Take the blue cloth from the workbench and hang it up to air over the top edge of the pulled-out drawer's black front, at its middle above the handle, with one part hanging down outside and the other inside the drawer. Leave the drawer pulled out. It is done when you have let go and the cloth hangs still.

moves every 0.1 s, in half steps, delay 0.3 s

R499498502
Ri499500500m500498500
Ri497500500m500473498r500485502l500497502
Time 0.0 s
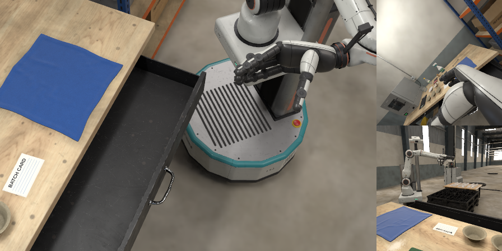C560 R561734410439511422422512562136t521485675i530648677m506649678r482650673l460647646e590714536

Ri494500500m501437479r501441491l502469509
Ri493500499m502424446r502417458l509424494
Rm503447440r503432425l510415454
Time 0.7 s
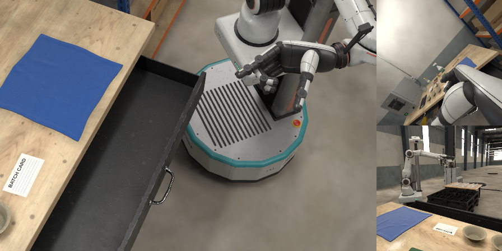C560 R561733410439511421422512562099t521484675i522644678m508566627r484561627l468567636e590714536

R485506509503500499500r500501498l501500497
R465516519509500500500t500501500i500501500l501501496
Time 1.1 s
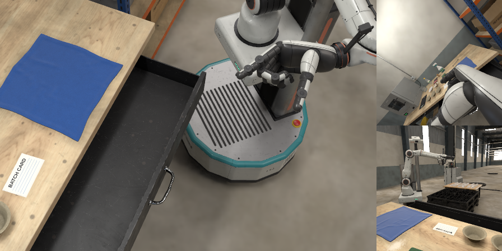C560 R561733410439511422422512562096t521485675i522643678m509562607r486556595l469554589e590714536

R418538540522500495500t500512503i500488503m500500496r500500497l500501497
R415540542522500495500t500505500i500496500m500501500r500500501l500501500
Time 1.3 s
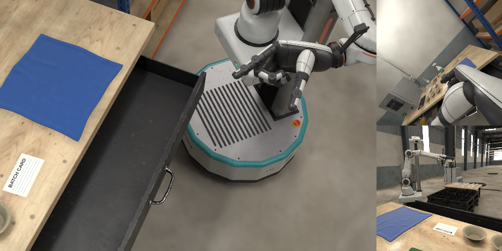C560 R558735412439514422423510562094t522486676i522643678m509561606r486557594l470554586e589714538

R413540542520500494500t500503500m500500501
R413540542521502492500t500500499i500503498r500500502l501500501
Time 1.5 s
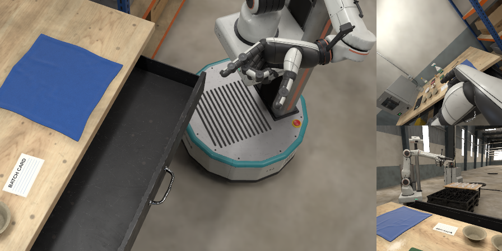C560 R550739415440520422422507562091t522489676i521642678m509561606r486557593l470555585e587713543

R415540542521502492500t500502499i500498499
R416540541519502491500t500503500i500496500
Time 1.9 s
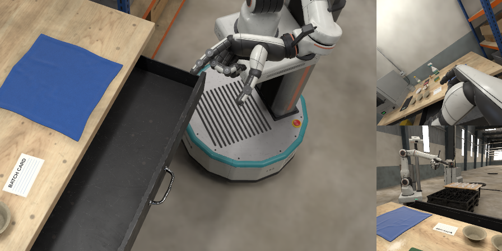C560 R531749424441534426422500562082t522496677i521638678m509562605r486557594l470556585e584712552

R415540542518504490500t500509500i500492500
R415540542518504490500t500504500
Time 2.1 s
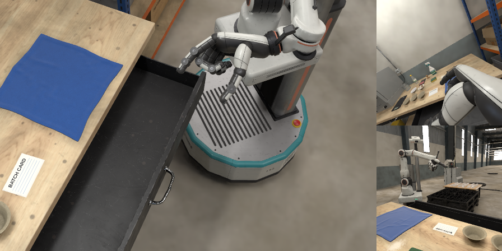C560 R522754428443541429422498562079t522498677i522635678m509562605r486557594l470556585e584712555

R413540542515504491500t500508500i500491500
R413540542515504491500t500509500i500495500
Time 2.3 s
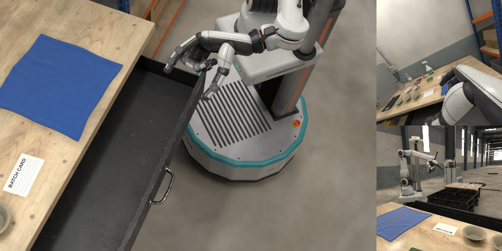C560 R515758431443546432422497563073t522502677i522630678m509562605r486557594l470556585e584712557

R413540542516504490500t500510500i500492500
R413540542514504489500t500508500
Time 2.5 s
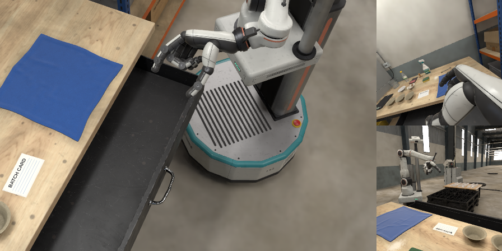C560 R503764437445553436422495563065t522507677i522625678m509562605r486557594l470556585e585712557

R416540541513502491500t500509500i500491500
R413540542512502492500t500503500i500495500
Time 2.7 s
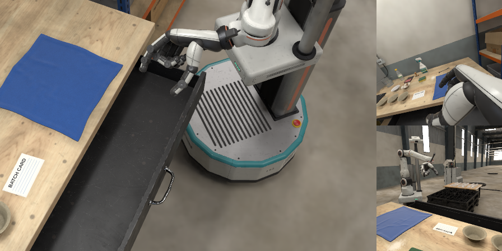C560 R494769441446558439423495563058t522512677i522620678m509562605r486557594l470556585e585712556

R414540540510504492500t500506500i500495500
R414542540511504490500t500503500i500495500
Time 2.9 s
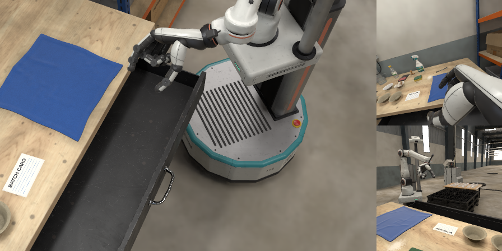C560 R484774445449564443423495563050t522517677i522616678m509562605r486557594l470556585e585712554

R413542542510502492500t500504500i500495500
R413542542509502491500t500504500i500496500
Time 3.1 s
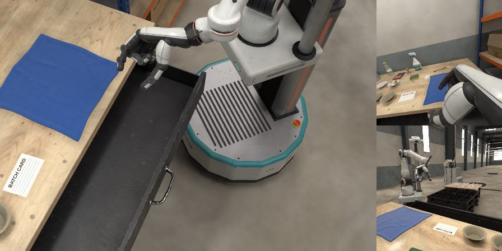C560 R475779449451568446423494563043t522522677i522611678m509562605r486557594l470556585e583712552

R416544541508502493500t500506499i500494499m500500499r500500499l500500499
R416548539508502493500t499502500i499498500m500501500r500499500l500499500
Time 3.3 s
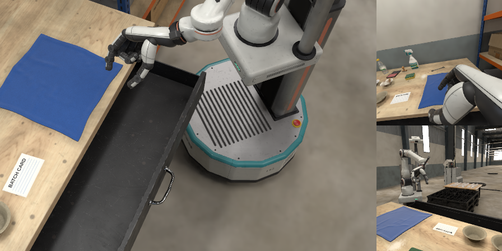C560 R465784454454573449423495564040t522524677i522609678m509562605r486557594l470556585e580712548

R421554539508500493500m500500501r500500501
R424560536509500491500i500501500m500500501r500500501
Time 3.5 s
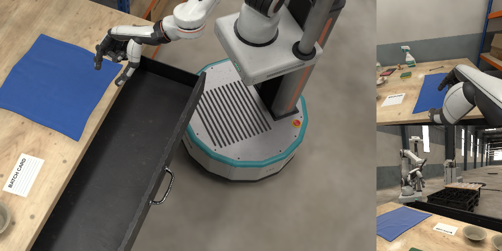C560 R456789458457576452423496563036t522526677i522606678m509562605r486557594l470556585e576713544

R435568532509498491500
R447574524508498493500l500501500
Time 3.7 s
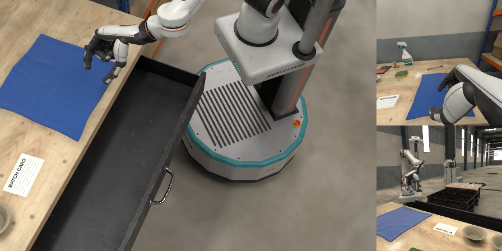C560 R447795462459579454423497563032t522529676i522604678m509562605r486557593l470556584e571714541

R462568520505498494500
R476552513504498495500
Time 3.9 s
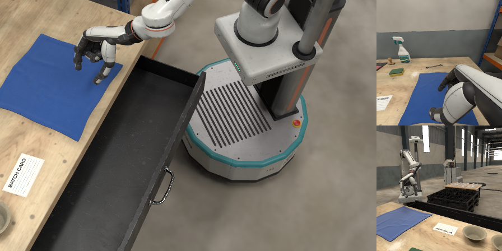C560 R439802466463582456422498563034t521528677i521605678m509561605r486557594l470555585e565715537

R488530508503498497500
R497512503
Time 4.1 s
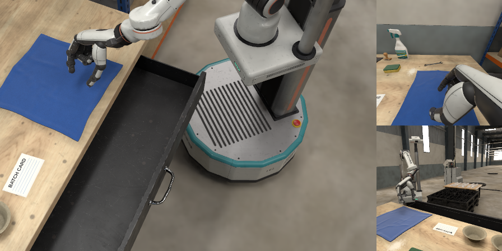C560 R433810469467584458421500562034t521528677i522605678m509561605r486557594l470555585e559718535

hold
hold
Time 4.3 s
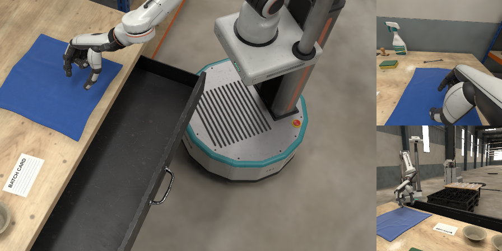C560 R430816470469586459421501561034t521528677i522605678m509561605r486557594l469556585e555719533

hold
hold
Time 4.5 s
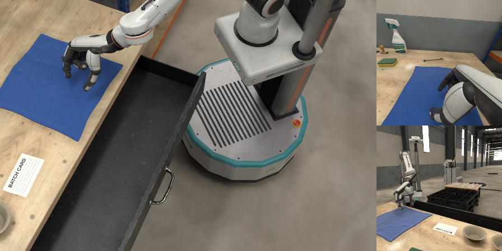C560 R429818470470586459420501560034t521528677i522605678m509561605r486557594l469556585e554720532

hold
R501496503
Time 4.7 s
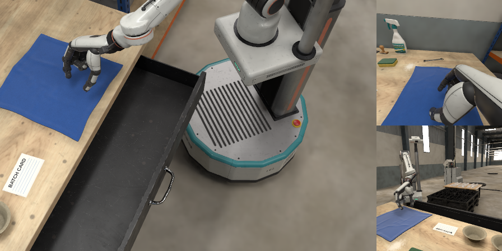C560 R429818470470586460420500560034t521528677i522605678m509561605r486557594l469556585e554720532

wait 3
R510506498
R522522490501500503500
R528536486
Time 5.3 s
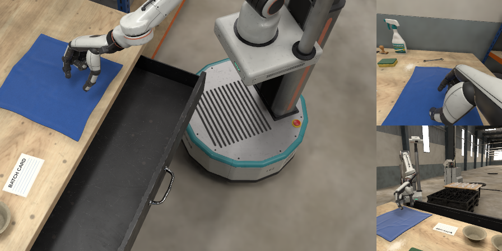C560 R429818470470586460420500561034t521528677i522605678m509561605r486557594l469556585e554720532

R528546486
R519544491
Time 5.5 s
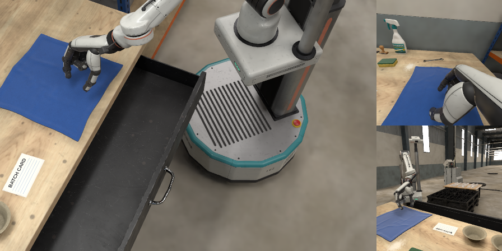C560 R430819470470586460420500561034t521528677i522605678m509561605r486557594l469556585e554720532

R510536498
R504524502
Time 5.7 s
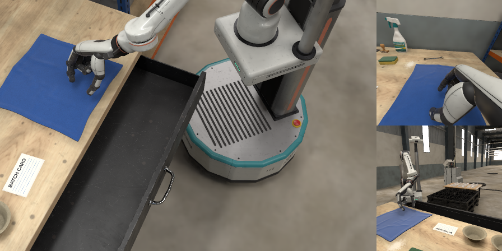C560 R433823468469586460420499561034t521528677i522605678m509561605r486557594l469556585e554720531

R502514501
hold
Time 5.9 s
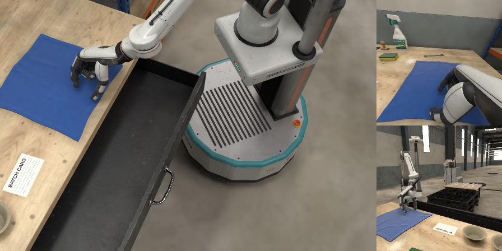C560 R435828467468586460421499561034t521528677i522605678m509561605r486557594l469556585e553721529

R501508503
R501506503i499499500
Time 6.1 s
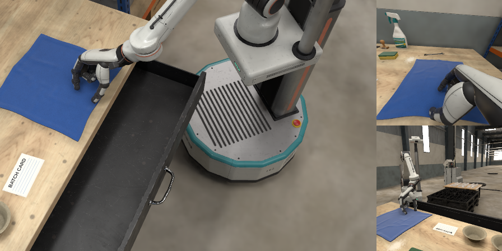C560 R435830467468586460420499561033t522529677i522605678m509561605r486557594l469556585e553721529

Rt498499500
hold
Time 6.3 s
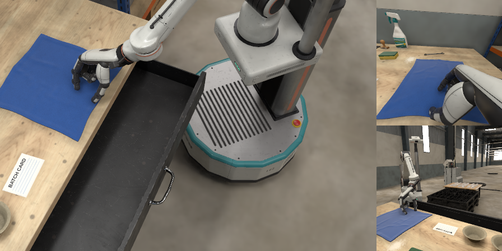C560 R435830467469586459420500560033t523529677i522605678m509562606r486557594l469556585e552721529

R502506501502500501500t497500499
Rt498505500i499495500
Ri500495500
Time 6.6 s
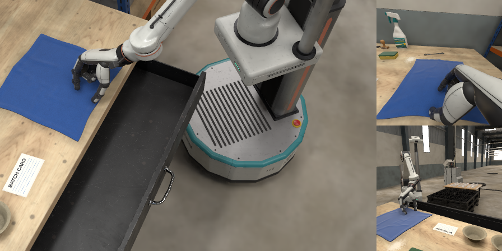C560 R435830467469586459420499560033t523528677i522605678m509561606r486557594l469556585e553721529

Rt499504500
R501506503t499505500i500494500
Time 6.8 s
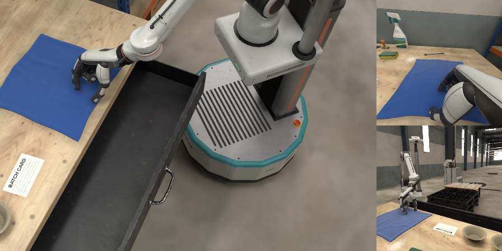C560 R435830467469586460420499560033t523529676i521605678m509561606r486557594l469556585e553721529

hold
Rt498505500i500494500
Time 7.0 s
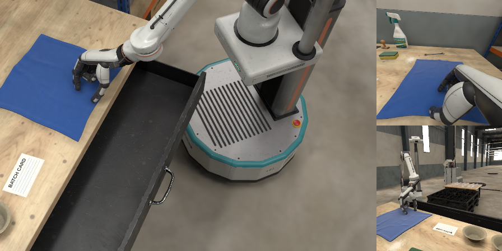C560 R435830467468586460420499560030t523531677i521602678m509561605r486557594l469556585e553721529

Rt498505500i500494500
Rt498505500i500493500
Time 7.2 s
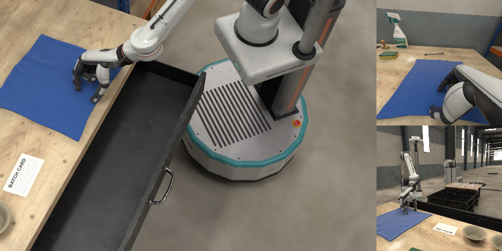C560 R435830467468586460420499560027t523533677i522601678m509561605r486557594l469556585e553721529

Rt498505499i500493499
Rt498506499i500492499
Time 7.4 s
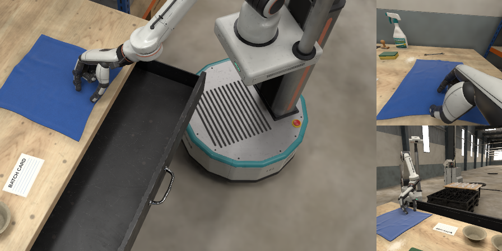C560 R435830467468586460420499560024t523534677i522598679m509561605r486557594l469556585e553721529

Ri500493500
Ri500495500
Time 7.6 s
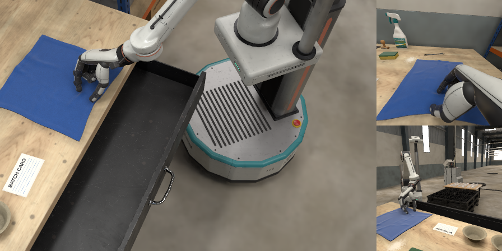C560 R435830467468586460420499560020t524537677i522595679m509561605r486557594l469556585e553721529

Rt498503500i500494500
Rt498503500i500493499
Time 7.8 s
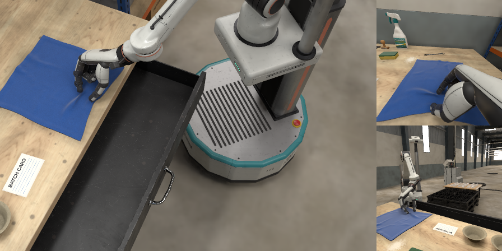C560 R435830467468586460420499560015t524540677i522591678m509561605r486557594l469556585e553721529

Rt498504500i500493499
Rt498504500i500493500
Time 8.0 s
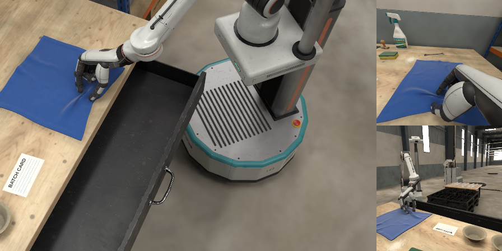C560 R435830467468586460420499560013t523541676i522589679m509561605r486557594l469556585e553721529

Rt498505500
R501506503t498505500i501494500
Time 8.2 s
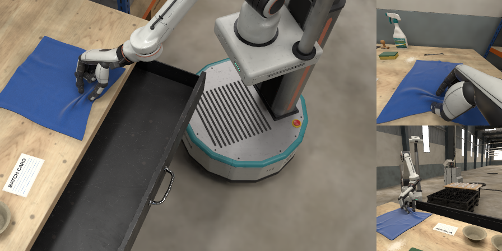C560 R435830467468586460420499560009t523543677i522585678m509561606r486557594l469556585e553721529

Rt498505500i501492500
Rt498506500i501492499
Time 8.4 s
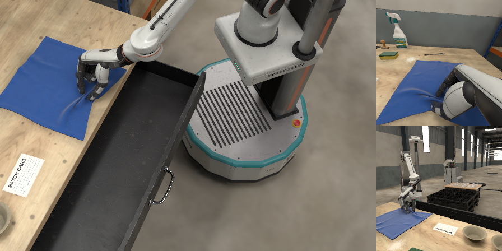C560 R435830467468586460420499560006t523544677i522582679m509562606r486557594l469556585e553721529

Rt498506500i501493499
Rt498502499
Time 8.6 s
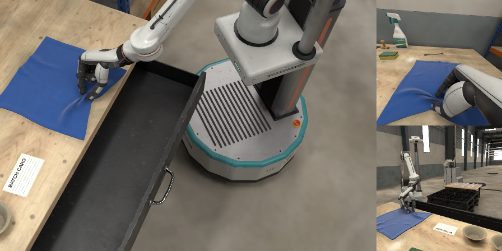C560 R435830467468586460420499560002t524547677i523579679m509562606r486557594l469556585e553721529

Rt498513496i502487496m500500498r500500497l501500498
Rt500524492i504478491m500499495r500500496l501501496
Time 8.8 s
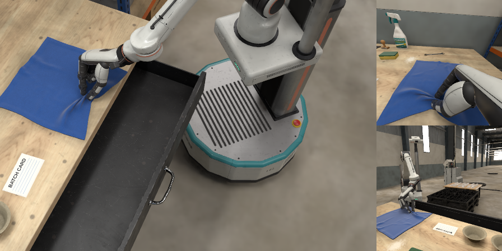C560 R435830467468586460420499560000t524549677i523575679m509562606r486557594l469556585e553721529

Rt500531489i505472488r500500496
R503498497m500500495r500500496l501501496
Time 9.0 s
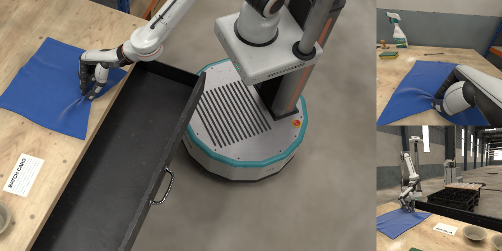C560 R435830467468586460420499560000t524549677i524573678m509562605r486557594l469556585e553721529

R511478490m500500495r500500496l501501497
R521454479r500500496l501501497
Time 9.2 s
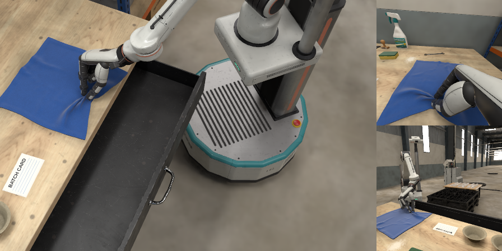C560 R435830467469586460420499560000t525550677i526573678m509561602r486557591l470556582e553721529

R531430466501500498500m501500496r500501496l500501497
R539424454m501500496r500501496l500500497
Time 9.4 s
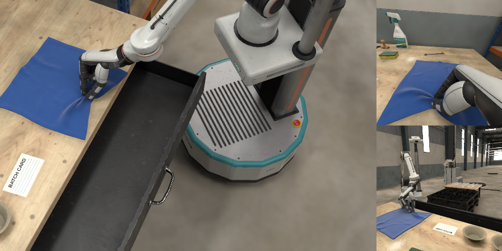C560 R436830466469586460420499560000t524551677i524572678m509561599r486557589l470557580e553721529

R543426440501500498500m500500496r500501496l500501497
R547436431m500501496r499501496l500501497
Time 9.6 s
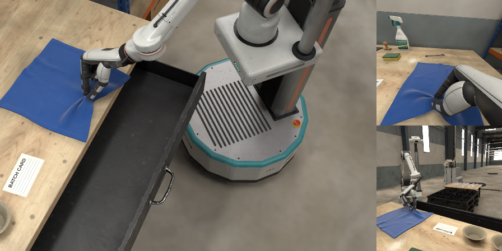C560 R438824463468586460420499561000t524551677i524572678m509561596r486557586l470558578e555720529

R550448424r499501497l500501497
R551460418m500502498r499502498
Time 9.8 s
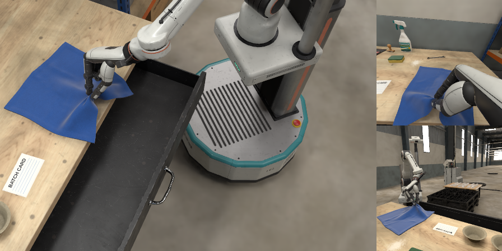C560 R442817459469586460421499561000t524551677i524572678m509561594r486558584l470558576e559719530

R551472411498496499500m500502498
R551478411r500502499
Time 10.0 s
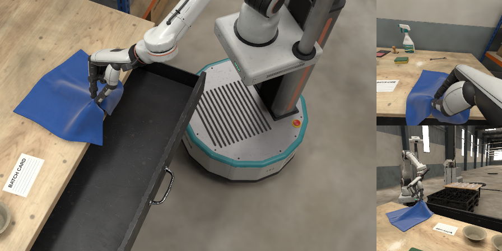C560 R448809450469587461421499561000t524551677i524572678m509562591r486558581l469559574e561718529

R551480411r500502499
R551480413497498501500
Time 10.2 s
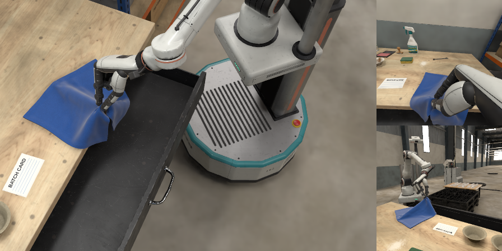C560 R454805440469587461421499561000t524551677i524572678m509563590r486559580l469559572e562719527

R550482415
R543482425
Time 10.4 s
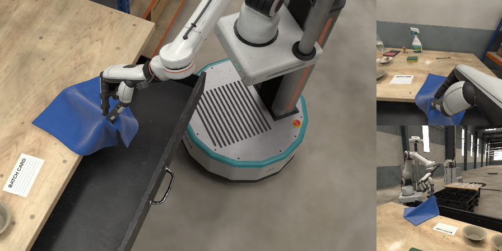C560 R459803430469587460420499560000t524551677i524572678m509564589r486560580l469559572e563720523

R535486443498496499500
R523490464
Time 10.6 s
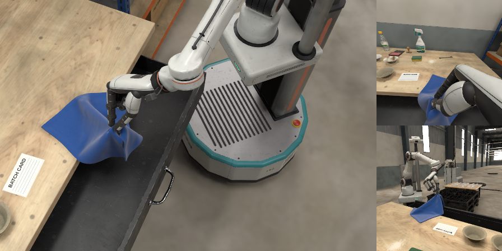C560 R465801420469586460420499560000t524551677i524572678m509564589r486561579l469559572e563722518

R511494485
hold
